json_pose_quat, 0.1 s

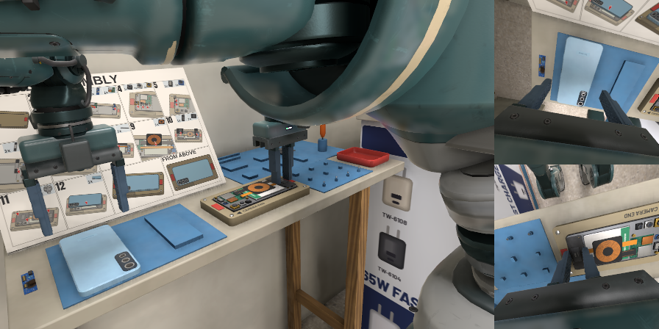R 357 -34 32, 0 0 -100, -2 100 0, 22. L 362 341 74, 0 0 -100, 1 -100 0, 92. Base. Camera -116 395 271, 77 -56 -31, -60 -80 -6
{"right": {"position": [0.357, -0.034, 0.032], "rotation": [0.001, -0.009, 1.000, 0.002], "gripper": 0.022}, "left": {"position": [0.362, 0.341, 0.074], "rotation": [0.002, -1.000, -0.003, -0.001], "gripper": 0.092}, "base": [0.000, 0.000, 0.000]}

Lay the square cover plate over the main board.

{"right": {"position": [0.356, -0.034, 0.034], "rotation": [0.002, -0.009, 1.000, 0.002], "gripper": 0.029}}
